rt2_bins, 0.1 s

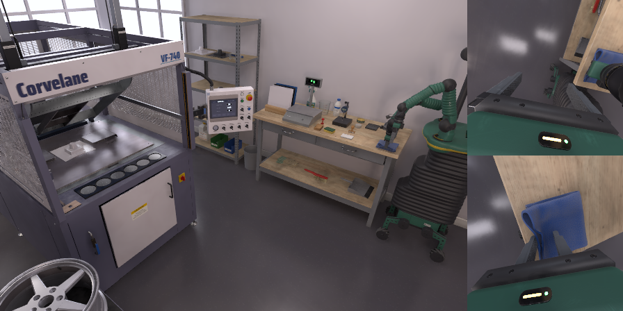R 422 131 43, 0 -35 -94, -3 -94 34, 40. L 373 356 213, 0 0 -100, -1 -100 0, 110. Base. Camera 164 2800 1276, 50 -70 -50, -81 -58 0

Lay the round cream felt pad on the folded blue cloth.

0 127 127 138 130 128 128 162 128 128 128 128 128 128 1 128 128 128
